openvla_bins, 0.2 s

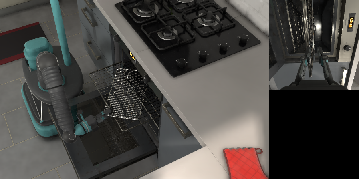R -142 128 1822, 80 -46 39, -1 -65 -76, 21. Camera 2032, -1 -65 -76

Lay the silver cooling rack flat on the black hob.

128 128 128 128 128 128 1
